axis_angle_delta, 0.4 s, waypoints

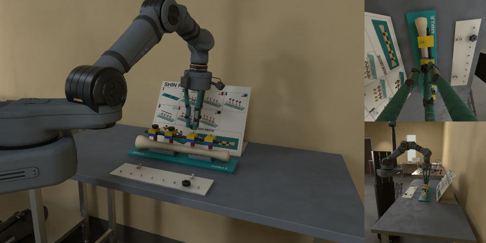R 593 204 996, -4 5 -100, -19 -98 -4, 24. Base. Camera 109 -679 1273, 43 87 -26, 90 -44 2

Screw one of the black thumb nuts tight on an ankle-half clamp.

position: 0.1 -0.1 -0.4; gripper: 1.4
base: 0.0 0.0 0.0
